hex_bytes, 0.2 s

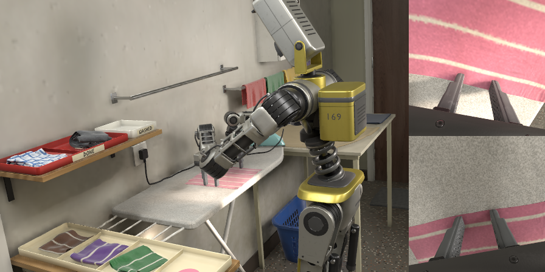R 76 618 1949, 0 100 0, 87 0 -49, 40. L -36 619 1751, 0 100 0, 87 0 -49, 40. Base. Camera 1513, -2 24 97, 99 10 0

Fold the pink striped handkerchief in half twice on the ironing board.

80180081E800800800A2A80A800820800800800A34800800800
